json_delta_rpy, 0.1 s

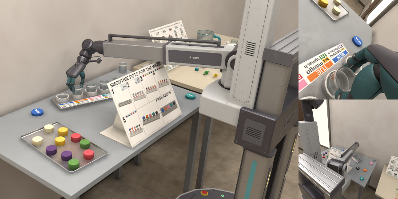R 805 299 70, 0 0 -100, 3 100 0, 45, tips 15 15 122, 24 75 123, 7 75 123, -8 29 64, -17 31 57. Base. Camera -559 1575 914, 51 -74 -44, -80 -59 6

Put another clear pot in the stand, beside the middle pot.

{"arm": {"grip": 0.51, "thumb": {"thumb_x": -0.5, "thumb_y": -9.6, "thumb_z": 1.0}, "index": {"index_x": 0.5, "index_y": 6.0, "index_z": 0.5}, "middle": {"middle_x": 0.3, "middle_y": 6.5, "middle_z": 1.0}, "ring": {"ring_x": -0.8, "ring_y": -0.1, "ring_z": 1.9}, "little": {"little_x": 0.1, "little_y": 0.3, "little_z": -1.7}}}
